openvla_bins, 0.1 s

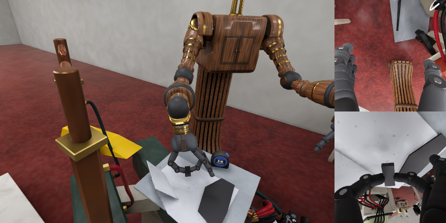R 75 214 645, 16 98 14, 98 -15 -11, 14, tips 0 -18 129, 23 77 145, 0 13 130, -23 78 145. L 719 156 792, -4 88 48, -99 4 -14, 126, tips 0 76 145, 23 -74 147, 0 -74 147, -23 -74 147. Camera 553, 4 -88 -48

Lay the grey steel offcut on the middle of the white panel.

128 137 131 128 131 129 1 128 128 128 128 128 128 128 128 128 128 128 128 128 128 128 128 128 128 255 128 128 128 128 128 128 128 128 128 128 128 128
